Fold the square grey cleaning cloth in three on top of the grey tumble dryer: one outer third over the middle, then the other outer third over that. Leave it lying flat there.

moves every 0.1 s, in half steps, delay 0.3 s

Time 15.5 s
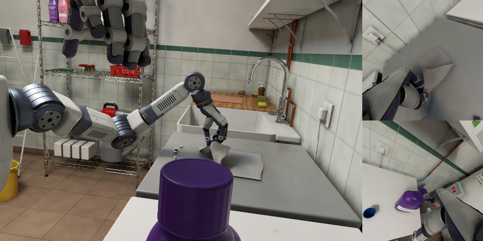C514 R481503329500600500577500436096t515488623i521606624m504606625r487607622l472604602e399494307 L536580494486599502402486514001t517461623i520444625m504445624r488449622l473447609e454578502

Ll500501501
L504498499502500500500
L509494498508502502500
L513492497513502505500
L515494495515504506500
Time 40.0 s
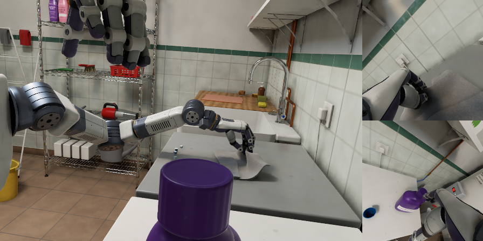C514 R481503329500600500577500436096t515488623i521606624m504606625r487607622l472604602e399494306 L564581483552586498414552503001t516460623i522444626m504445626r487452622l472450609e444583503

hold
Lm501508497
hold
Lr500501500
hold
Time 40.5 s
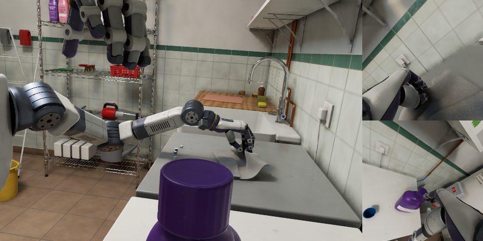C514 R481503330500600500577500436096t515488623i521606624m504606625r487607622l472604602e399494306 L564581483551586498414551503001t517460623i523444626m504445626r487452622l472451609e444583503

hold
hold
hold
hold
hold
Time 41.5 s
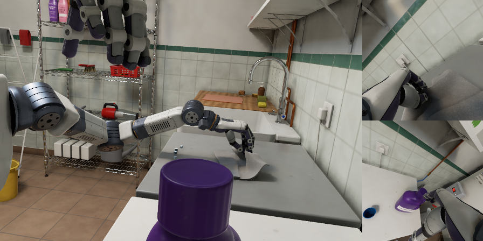C514 R481503329500600500577500436096t515488623i521606624m504606625r487607622l472604602e399494306 L564581483551586498414551503001t517461624i523444626m504446626r487452622l472451609e444583503

hold
hold
hold
hold
hold
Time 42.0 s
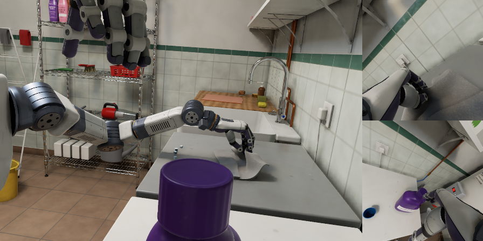C514 R481503329500600500577500436096t515488623i521606624m504606625r487607622l472604602e399494306 L564581483551586498414551503001t517461624i523444626m504446626r487452622l472451609e444583503

Lm500504497r500498500l500498500
Lm500496500r500496500l500496500
Lm500496500r501496500l497492502
Lm500495500r501494501l498492502
Lm500495500r501493502l498492502
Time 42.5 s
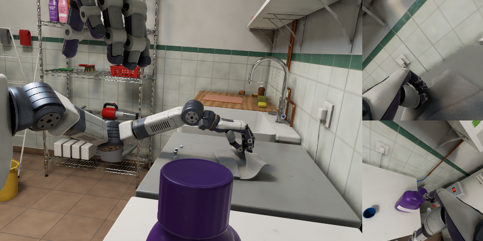C514 R481503329500600500577500436096t515488623i521606624m504606625r487607622l472604602e399494306 L564581483551586498414551503001t517460623i523444626m504444626r487450622l472449609e444583503

Lm500494500r501493502l498492501
Lm500494501r501493501l499492501
Lm500493501r501494501l499491501
Lm500493501r500494501l499491500
Lm500493501r500493501l500491500
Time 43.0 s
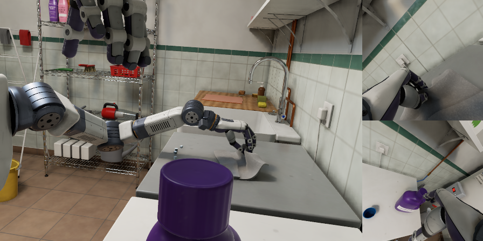C514 R481503329500600500577500436096t515488623i521606624m504606625r487607622l472604602e399494306 L564581483551586498414551503005t516460623i523444626m504435626r489440624l468435612e444583503

Lm500493501r500494500l500491499
Lm500493501r500494500l501491499
Lm500493500r500494500l501491498
Lm500494500r499493500l501491498
Lm500494500r499493500l502494498
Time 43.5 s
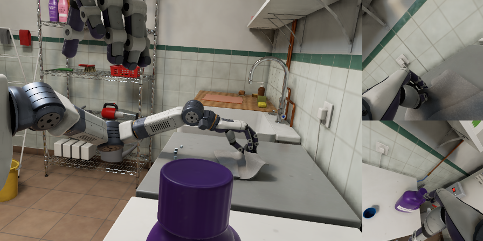C514 R481503329500600500577500436096t515488623i521606624m504606625r487607622l472604602e399494306 L564581483551586498414551503011t516459623i523444626m504424628r489430625l468420612e444583503

Lm500493500r500493500l503495498
Lm500494499r500493500l503494498
Lm500494499r500493499l503495498
Lm500494499r500494499l501495498
Lm500493499r500494499l500494497
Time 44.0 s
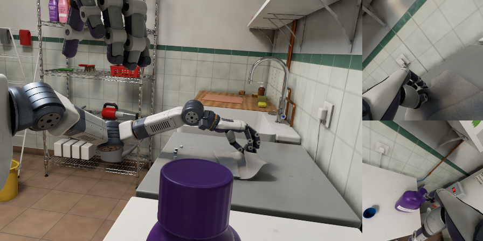C514 R481503329500600500577500436096t515488623i521606624m504606625r487607622l472604602e399494306 L564581483551586498414551503016t516460623i523444626m504413628r489418625l473412610e444583503

Lm500493499r499493499l499493497
Lm500493499r499493499l499496499
Lr499493499
Lr500494498l500498499
Lr500494498
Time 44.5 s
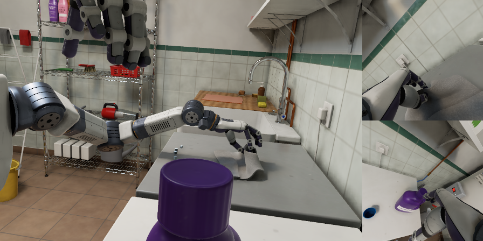C514 R481503329500600500577500436096t515488623i521606624m504606625r487607622l472604602e399494306 L564581483551586498414551503021t516460623i523444626m504403626r488408624l473402605e444583503

hold
Ll499498499
hold
hold
hold
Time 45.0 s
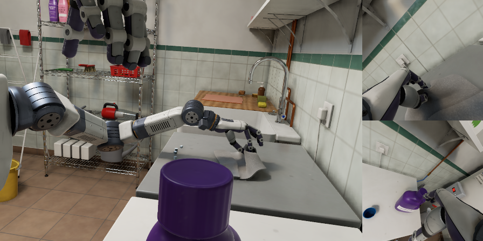C514 R481503329500600500577500436096t515488623i521606624m504606625r487607622l472604602e399494306 L564581483551586498414551503022t516459623i523444626m504400626r488400621l473401605e444583503

hold
hold
L504502501490504506500
L505502503483508512500
L505500505478508515500
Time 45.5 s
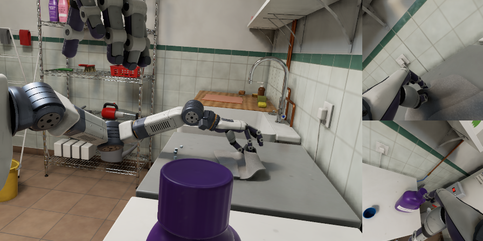C514 R481503329500600500577500436096t515488623i521606624m504606625r487607622l472604602e399494306 L564581483551586498414551503022t516459623i523444626m504400626r488400621l472402605e444583503

L503500505478508515500
L503500503476508515500
L505500503478508515500
L505502503478508515500
L505500503478510513500
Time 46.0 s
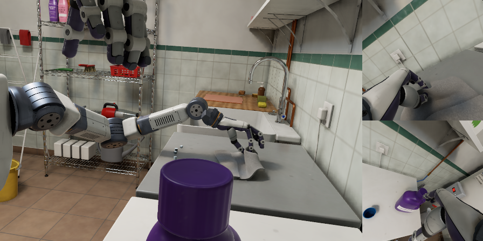C514 R481503329500600500577500436096t515488623i521606624m504606625r487607622l472604602e399494306 L565581483540589479409541501022t515459623i523444626m504400626r488400621l472401605e448579504

L505502503478508513500
L505502503478508515500
L503502503478508515500
L505502503478508515500
L505502503478508515500
